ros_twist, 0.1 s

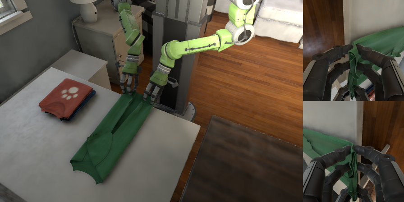R 328 -60 785, 60 15 -79, -79 -2 -61, 0, tips 18 -9 145, 18 7 144, -18 8 145, -18 -8 145. L 326 60 785, 60 -12 -79, 80 3 61, 0, tips 18 9 145, 18 -7 144, -18 -9 145, -18 8 144. Base. Camera 847 356 1490, -57 -31 -76, -48 88 0

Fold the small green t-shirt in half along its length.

right_twist: {linear: {x: -0.005, y: -0.007, z: 0.041}, angular: {x: -0.01, y: 0.18, z: 0.00}}
right_gripper: {position: 0.000}
right_thumb: {thumb_x: 0.000, thumb_y: 0.000, thumb_z: 0.000}
right_index: {index_x: 0.000, index_y: 0.000, index_z: 0.000}
right_middle: {middle_x: 0.000, middle_y: 0.000, middle_z: 0.000}
right_ring: {ring_x: 0.000, ring_y: 0.000, ring_z: 0.000}
left_twist: {linear: {x: -0.005, y: -0.001, z: 0.045}, angular: {x: -0.07, y: 0.13, z: 0.00}}
left_gripper: {position: 0.000}
left_thumb: {thumb_x: 0.000, thumb_y: 0.000, thumb_z: 0.000}
left_index: {index_x: 0.000, index_y: 0.000, index_z: 0.000}
left_middle: {middle_x: 0.000, middle_y: 0.000, middle_z: 0.000}
left_ring: {ring_x: 0.000, ring_y: 0.000, ring_z: 0.000}
cmd_vel: {linear: {x: 0.000, y: 0.000}, angular: {z: 0.00}}
